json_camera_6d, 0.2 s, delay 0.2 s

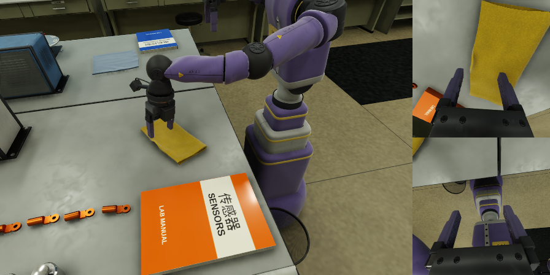R 14 -339 709, 3 73 68, -20 -66 72, 68. L -128 -24 677, -11 76 64, 72 -38 58, 54. Camera 495, -3 -73 -68
{"right": {"position": [0.014, -0.339, 0.709], "rotation": [-0.978, 0.160, -0.130, -0.204, -0.663, 0.720], "gripper": 0.068}, "left": {"position": [-0.128, -0.024, 0.677], "rotation": [-0.687, -0.521, 0.506, 0.718, -0.381, 0.583], "gripper": 0.054}}

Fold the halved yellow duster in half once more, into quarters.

{"right": {"position": [0.014, -0.339, 0.709], "rotation": [-0.978, 0.161, -0.130, -0.205, -0.663, 0.720], "gripper": 0.068}, "left": {"position": [-0.137, -0.048, 0.682], "rotation": [-0.905, -0.365, 0.216, 0.387, -0.500, 0.775], "gripper": 0.038}}
